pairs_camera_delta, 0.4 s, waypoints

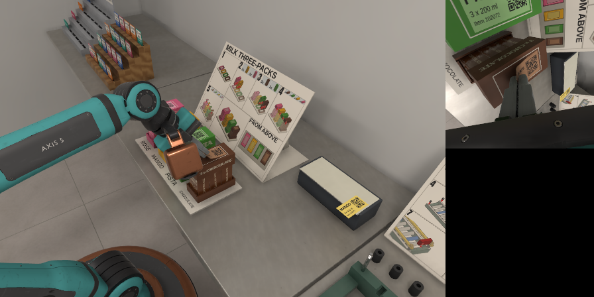R -52 8 830, 61 50 62, 66 -75 -5, 0. Base. Camera 694, 0 -77 -64

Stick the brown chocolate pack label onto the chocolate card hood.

position x=+0 y=+2 z=+2 rotation rx=-1.2 ry=-1.2 rz=+1.4 grip=+2 | base forward=+0 left=-1 turn_left=+0.0
